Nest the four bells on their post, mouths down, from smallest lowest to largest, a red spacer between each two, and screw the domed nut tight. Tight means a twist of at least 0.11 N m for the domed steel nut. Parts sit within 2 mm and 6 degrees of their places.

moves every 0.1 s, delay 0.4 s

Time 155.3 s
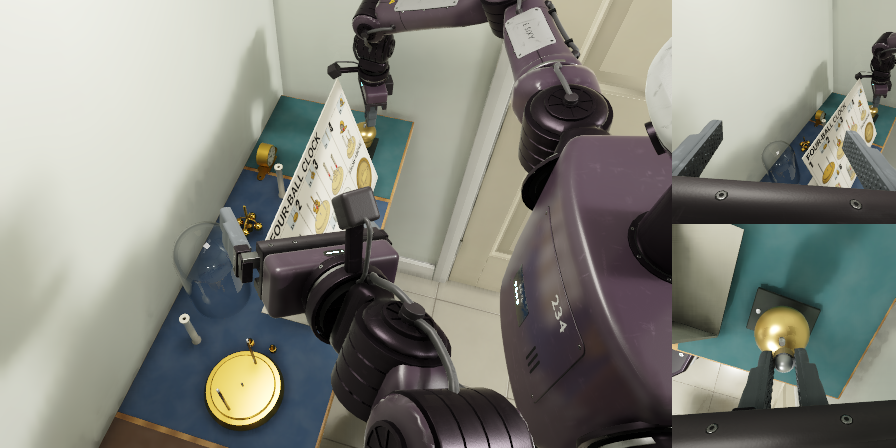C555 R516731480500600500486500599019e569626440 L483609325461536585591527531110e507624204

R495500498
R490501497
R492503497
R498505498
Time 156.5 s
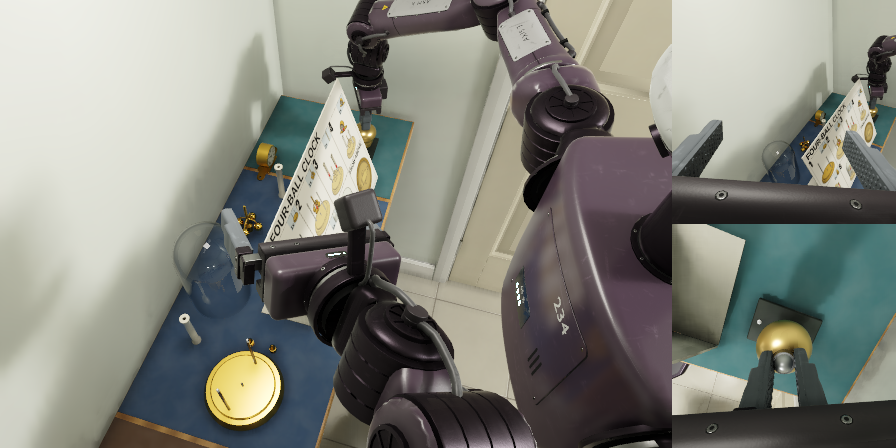C555 R513734480500600500485500599018e565627439 L483609325461536585591527531110e507624205

R501499498500507500500
R501499498500512500500
R501499498500527500500
R500499498500543500500
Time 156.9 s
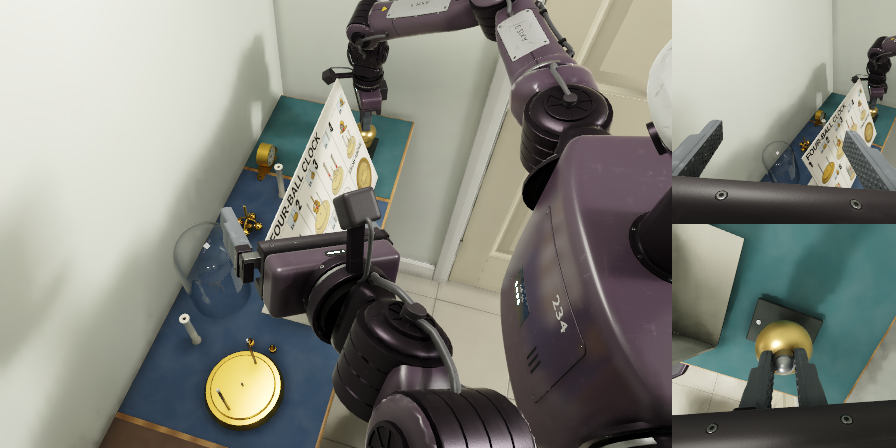C555 R513734480500600500488500599018e565627439 L483609325461536585591527531110e507624204

R500499498500549500500
R500499498500550500500
R500499498500550500500
R500499498500550500500
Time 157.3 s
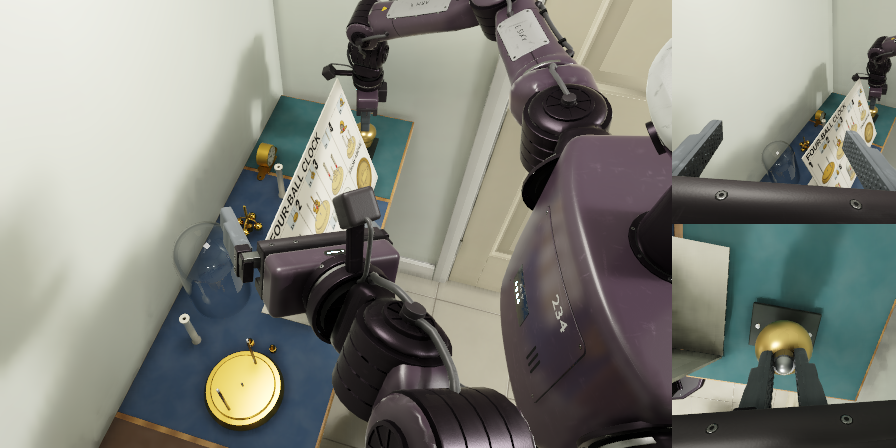C555 R513734480500600500519500598018e565627439 L483609325461536585591527531110e507624204

R500499498500550500500
R500499499500550500500
R500499499500551500500
R500499499500550500500
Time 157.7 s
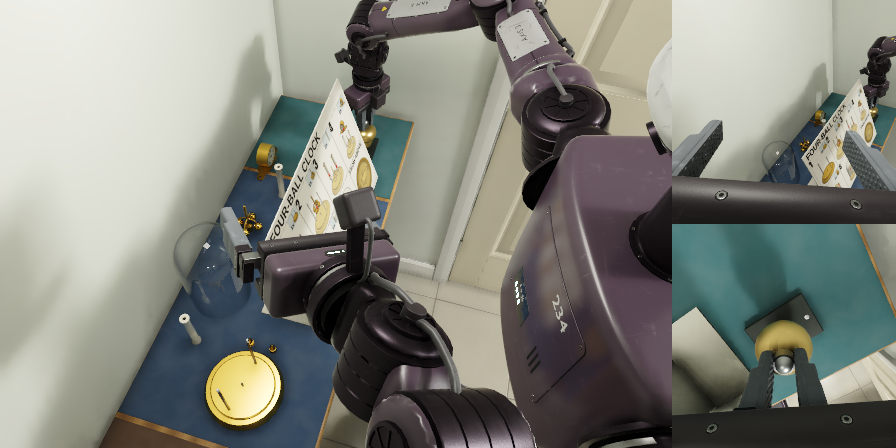C555 R513734480500600500582500557018e565627439 L483609325461536585591527531110e507624204

R500499499500550500500
R501499499500550500500
R501499499500550500500
R501498499500550500500
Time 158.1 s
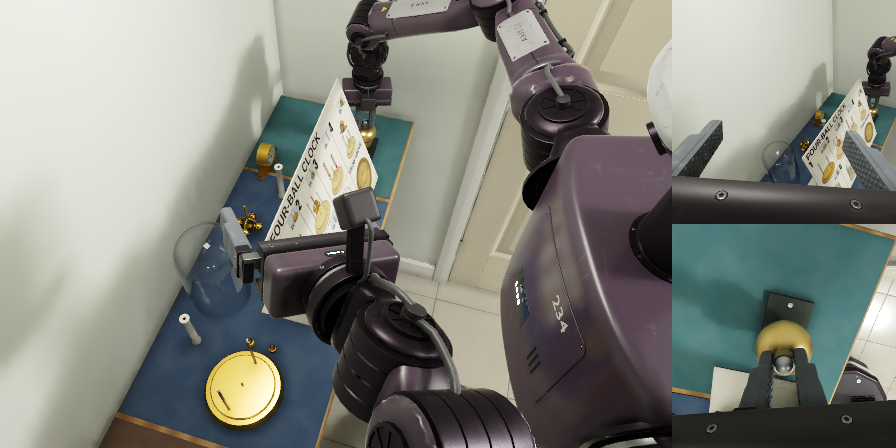C555 R513734480500600500599500483018e565627439 L483609325461536585591527531110e507624204

R501498498500550500500
R501498498500551500500
R501498498500551500500
R501498499500550500500
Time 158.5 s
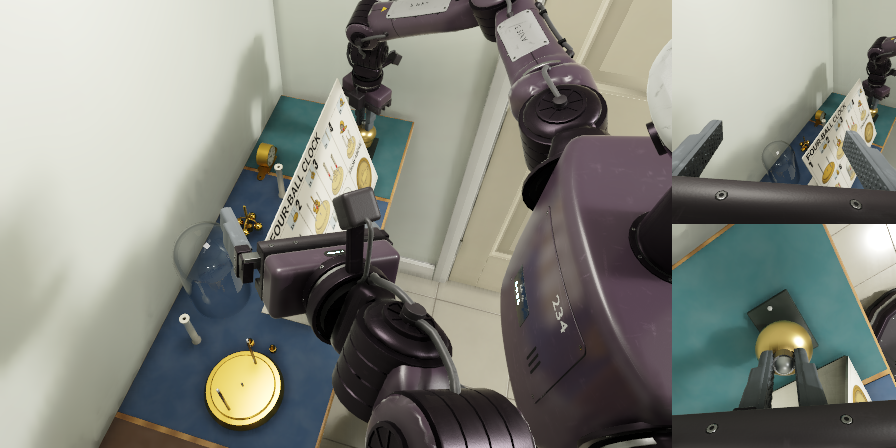C555 R513734480500600500559500419018e565627439 L483609325461536585591527531110e507624204

R501498499500550500500
R501498499500550500500
R501498499500550500500
R501498499500550500500
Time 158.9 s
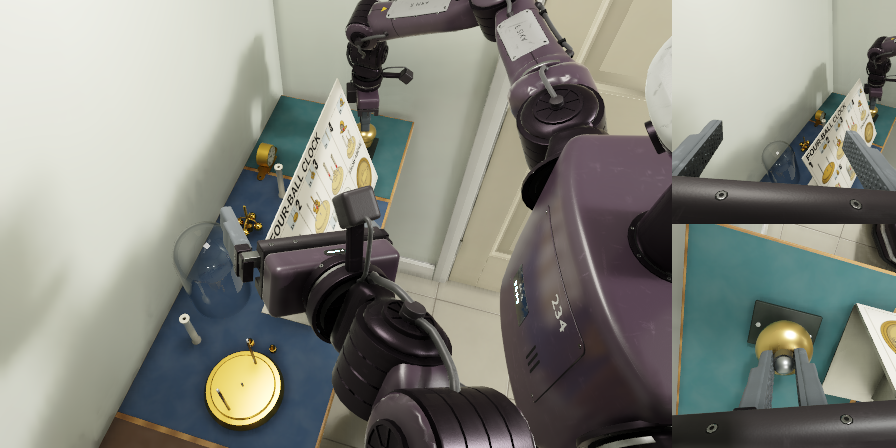C555 R514734480500600500485500401018e565627439 L483609325461536585591527531110e507624204

R500497499500550500500
R500497499500547500500
R500497499500529500500
hold
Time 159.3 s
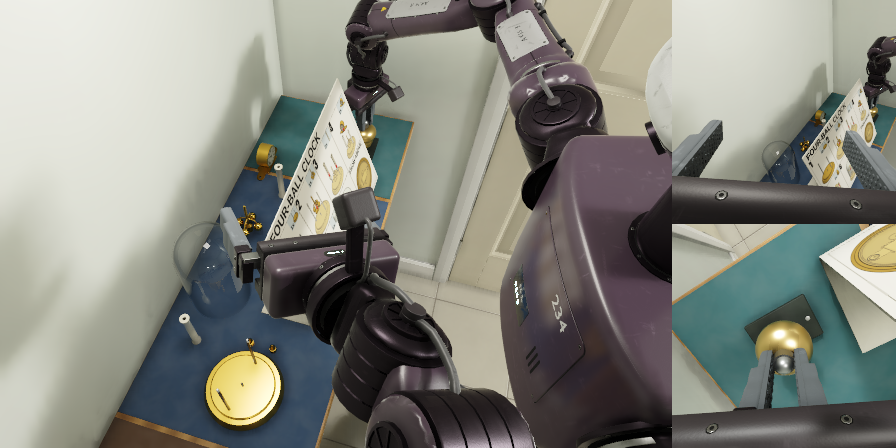C555 R513734480500600500421500439018e565628439 L483609325461536585591527531110e507624204

hold
hold
R500497498500498501514
R500497498500496501509
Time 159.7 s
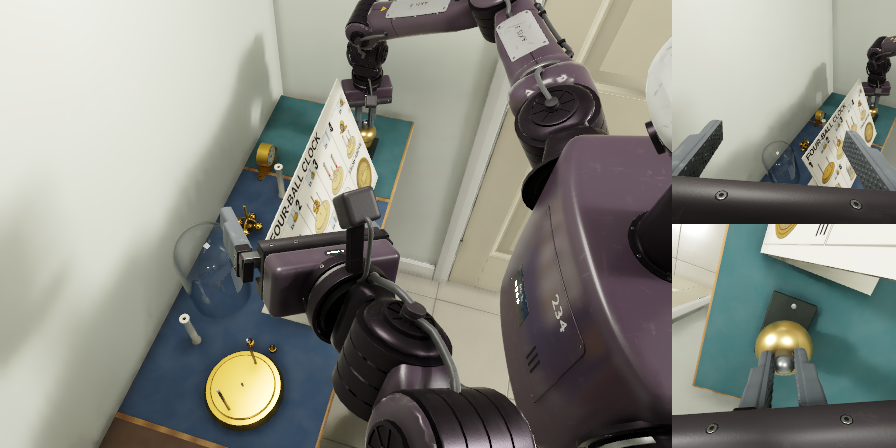C555 R513734480500600500401500489018e564628439 L483609325461536585591527531110e507624204

R500497498500493500500
R500497498500487500500
R502498499500471500500
R503500499500455500500
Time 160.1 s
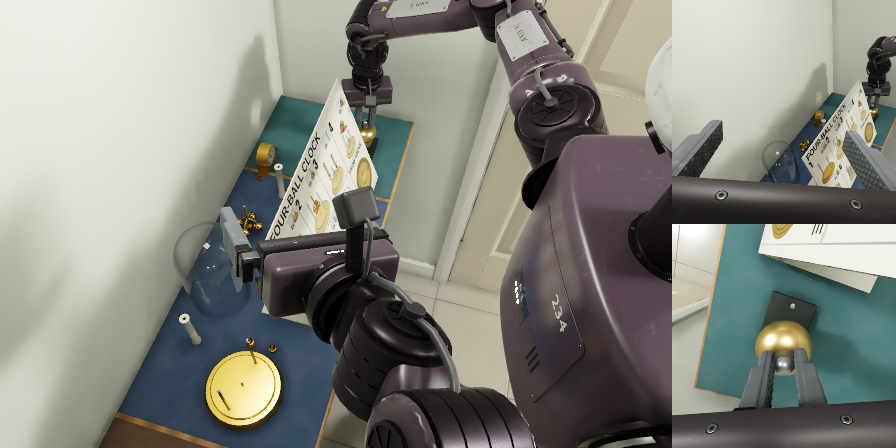C555 R513734480500600500401500487018e565628439 L483609325461536585591527531110e507624204

R502500499500448500500
R501499499500447500500
R501499499500447500500
R501498498500447501500
